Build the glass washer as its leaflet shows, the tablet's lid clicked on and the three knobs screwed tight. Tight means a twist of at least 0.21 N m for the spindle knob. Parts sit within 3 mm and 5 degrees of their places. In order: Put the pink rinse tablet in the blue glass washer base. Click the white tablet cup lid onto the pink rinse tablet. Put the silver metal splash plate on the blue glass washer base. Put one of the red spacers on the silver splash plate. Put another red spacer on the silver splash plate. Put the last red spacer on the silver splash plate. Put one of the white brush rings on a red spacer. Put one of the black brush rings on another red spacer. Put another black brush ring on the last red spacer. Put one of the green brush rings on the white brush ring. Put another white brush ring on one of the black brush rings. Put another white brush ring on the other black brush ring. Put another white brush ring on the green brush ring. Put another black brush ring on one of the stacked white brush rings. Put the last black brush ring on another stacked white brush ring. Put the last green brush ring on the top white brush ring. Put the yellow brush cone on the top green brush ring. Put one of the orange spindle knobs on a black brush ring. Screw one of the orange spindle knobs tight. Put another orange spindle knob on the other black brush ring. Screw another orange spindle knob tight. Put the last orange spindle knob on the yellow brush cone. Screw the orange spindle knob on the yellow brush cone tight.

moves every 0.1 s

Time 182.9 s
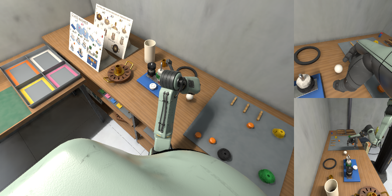C556 R553651367495591542600502509045t519512649i519600650m508553589r487548579e514661278

R530511454500496500500
R530512454499496500500
R529513455499496500500
R528513455500496500500
R526512456500496499500i500501500
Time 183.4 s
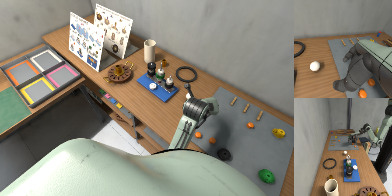C556 R569658342491591541598502518045t519512649i519600650m508553589r487548579e515666255

R525512458500496499500
R524513460500496500500
R522513462500496500500
R521512463499496499500
R520510463499497499500
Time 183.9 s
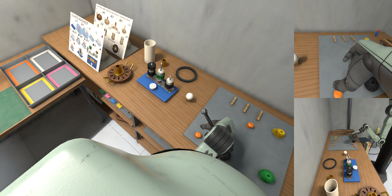C556 R582664320487591540596502526046t519512649i519601650m508553589r487548579e508668241

R520508464500497500500
R521507464500496500500
R521507464499496499500
R520508463499496500500
R519508462499496500500
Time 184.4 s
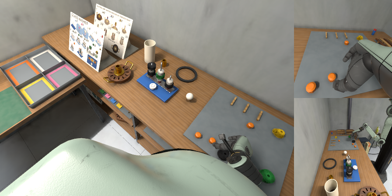C556 R592668302484590540594502533046t519512649i519601650m508553589r487548579e506668240

R520508461499496500500
R520509464499496500500
R518509470499496500500
R513506479500497500500
R506502490
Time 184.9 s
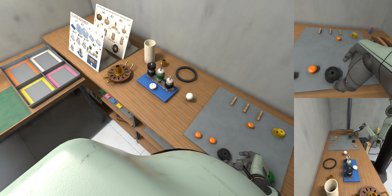C556 R601672284481590539591502541046t519512649i519601650m508553589r487548579e512667241

hold
hold
hold
R496513508499500500500
R492525515t500502500i500498500
